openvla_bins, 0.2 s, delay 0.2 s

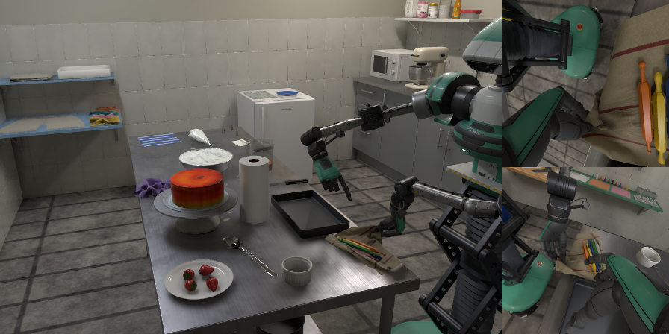R 317 88 1573, 34 82 46, 20 41 -89, 73, tips 15 -12 123, 29 110 121, 6 40 64, -10 38 59, -22 37 55. L 437 229 1528, -65 44 62, -68 -70 -22, 0, tips 13 -41 125, 22 -52 126, 4 -50 126, -12 -47 122, -28 -49 109. Base. Camera 1594, -1 -94 -34

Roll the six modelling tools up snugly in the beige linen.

128 128 128 128 128 128 192 128 128 128 128 128 128 128 128 128 128 128 128 128 128 128 128 128 128 128 128 128 126 128 139 128 127 120 128 129 119 127 128 120 128 130 118 126 128 128 128
